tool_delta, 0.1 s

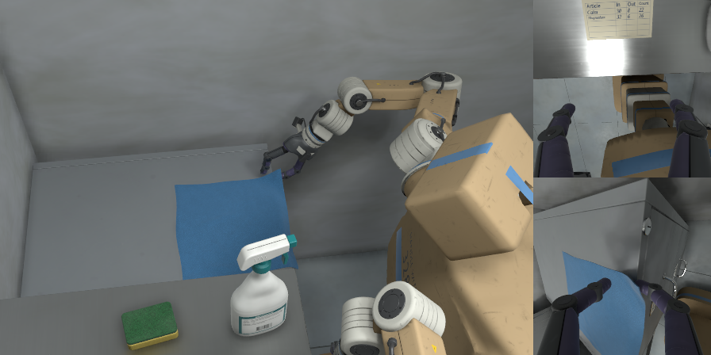R 56 1335 1070, -61 79 -9, 78 61 12, 31, tips 0 -23 146, 0 25 147. L 162 1076 402, 0 100 0, -14 0 99, 126, tips 0 75 146, 0 -74 147. Camera 2074, 2 78 62, 100 -3 0

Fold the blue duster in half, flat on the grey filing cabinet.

R500503500500500500490t500506500i500495500 L500500500500500500500
